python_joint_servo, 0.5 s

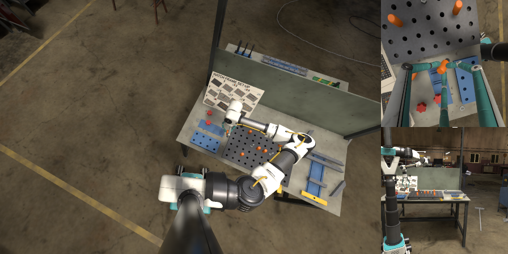R joints 70 53 -95 118 76 -86 -51, 431 -241 955, -17 -9 -98, -47 89 0, 18, tips 0 -18 199, 8 6 197, -16 8 199. Torso joints 541. Base. Camera 31 -3 2040, 36 4 -93, 11 -99 0
arm.servo_j([1.214, 0.929, -1.654, 2.059, 1.324, -1.505, -0.892])
arm.gripper.move(0.018)
arm.move_thumb(0.000, -0.018, 0.199)
arm.move_index(0.008, 0.006, 0.197)
arm.move_middle(-0.016, 0.008, 0.199)
torso.move(0.541)
base.move(0.000, 0.000, 0.000)

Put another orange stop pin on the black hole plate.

arm.servo_j([1.077, 1.242, -1.704, 2.364, 0.803, -1.327, -0.592])
arm.gripper.move(0.003)
arm.move_thumb(-0.001, 0.001, 0.192)
arm.move_index(0.001, -0.002, 0.194)
arm.move_middle(0.006, -0.012, 0.188)
